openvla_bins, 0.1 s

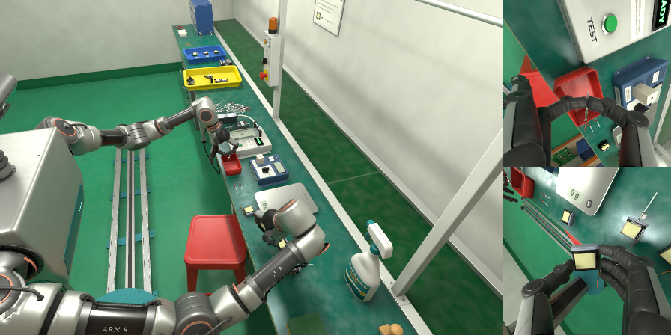R 42 194 924, -29 31 91, 69 72 -2, 35, tips 0 -26 144, 23 26 146, 0 26 146, -23 26 146. L -98 -59 1304, 37 72 59, 92 -22 -32, 0, tips 0 8 129, 23 -91 138, 0 -6 130, -23 -92 138. Base. Camera 1639, 0 -74 -67

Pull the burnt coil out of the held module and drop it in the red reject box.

128 128 128 128 128 128 41 128 128 128 128 128 128 128 128 128 128 128 128 128 128 129 128 128 128 0 128 128 128 128 128 128 128 128 128 128 128 128 128 128 128
